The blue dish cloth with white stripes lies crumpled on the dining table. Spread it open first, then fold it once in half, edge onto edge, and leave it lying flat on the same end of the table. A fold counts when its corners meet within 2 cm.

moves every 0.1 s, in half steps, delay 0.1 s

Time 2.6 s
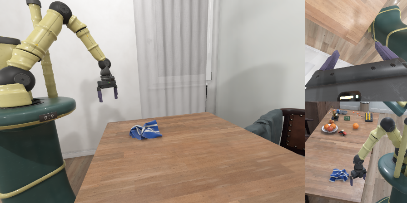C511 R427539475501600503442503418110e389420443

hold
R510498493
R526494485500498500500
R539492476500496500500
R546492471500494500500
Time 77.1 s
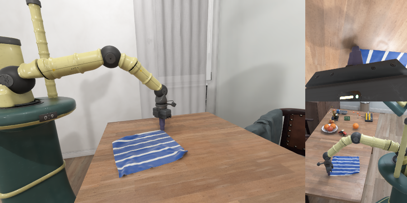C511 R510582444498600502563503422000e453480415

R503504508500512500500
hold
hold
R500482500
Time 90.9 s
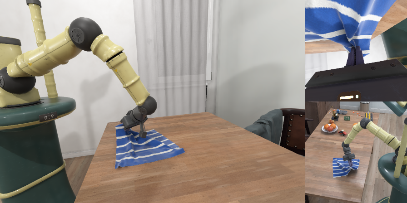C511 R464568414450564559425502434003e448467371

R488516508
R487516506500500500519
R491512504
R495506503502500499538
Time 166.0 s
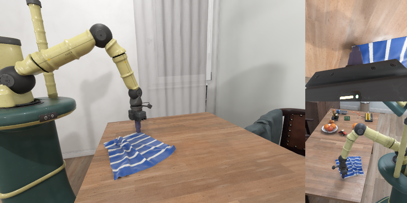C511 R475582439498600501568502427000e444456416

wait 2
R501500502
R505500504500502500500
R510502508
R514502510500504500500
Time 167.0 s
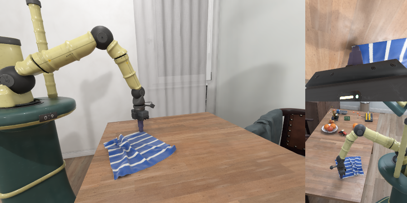C511 R479582442498600501565502424000e445458417

R521502513502504499500
R521502513500506500500
R522502511500506500500
R523502513500506500500
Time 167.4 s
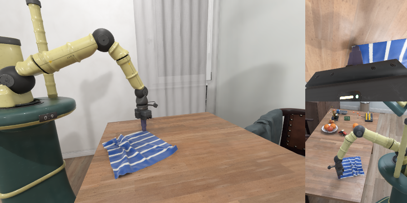C511 R484582445498600501562502422000e446461417

R525502512500506500500
R522502511500506500500
R525502512502506499500
R525502512500508500500
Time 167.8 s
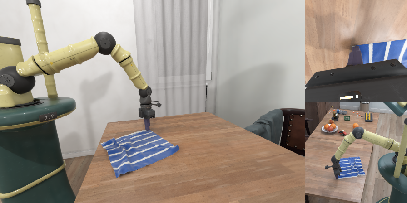C511 R489582447498600502559503419000e447464418

R527502511500508500500
R525502512500506500500
R527502511500508500500
R526502509500508500500
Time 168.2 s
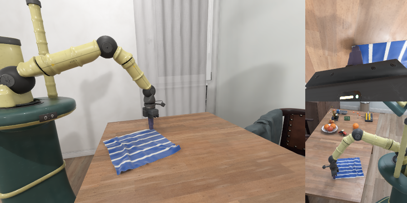C511 R494582449498600502555503416000e448468419

R526502509500510500500
R527502511502510499500
R527502511502508499500
R527502508500508500500
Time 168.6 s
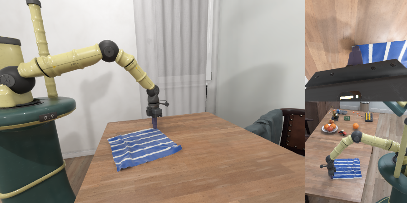C511 R499582451498600502549503413000e449472420

R526502509500510500500
R526502509499510498500
R524502508499508498500
R524502508500508500500
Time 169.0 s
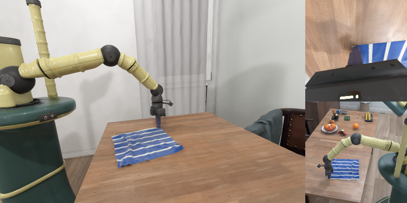C511 R506582453498600502542502409000e450477422

R525502505500510500500
R525502505500508500500
R523502506500508500500
R522502504500508500500
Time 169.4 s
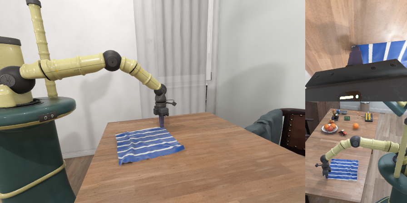C511 R511582454498600502537503407000e451483423

R521502503500506500500
R519502504502506499500
R519502504502506499500
R519502504500506500500
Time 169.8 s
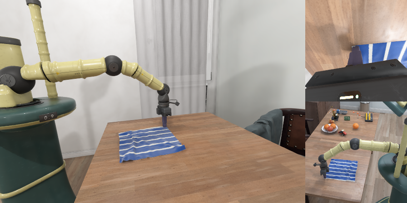C511 R516582455499600503532503405000e452488424

R515502504499506498500
R508504502
R503502501
hold
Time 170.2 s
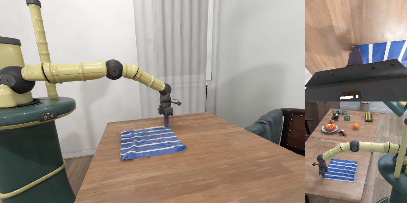C511 R518582455499600502529503404000e452493425

hold
hold
R498482497
R497464495
R495460489500502500500
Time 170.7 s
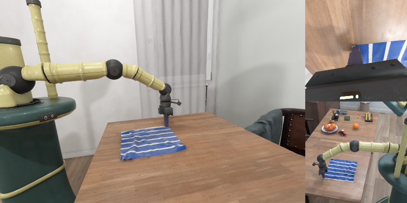C511 R518581455499600502529503404000e452492425

R489470483
R485476474501504502500
R477476462501506502500
R471476450500506500500
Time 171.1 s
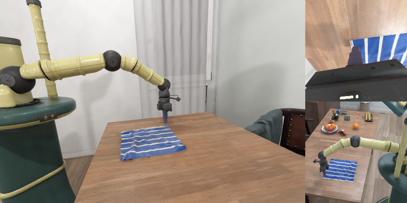C511 R517575453499600503528503404000e451481422

R465476442500504500500
R459478433500506500500
R455482427498506501500
R452486422499506503500
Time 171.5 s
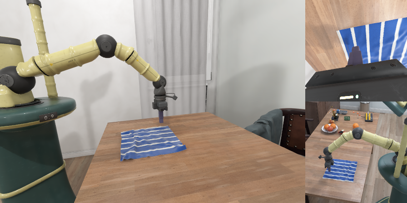C511 R508569439499600503523503403000e449466414

R452488419501506502500
R452492419500506500500
R453494423498506501500
R453498428
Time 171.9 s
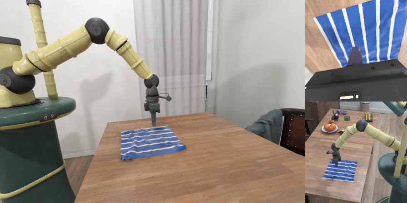C511 R498567422499600503519503402000e445453403

R456502428500502500500
R455504427500502500500
R452506426501504502500
R453508428
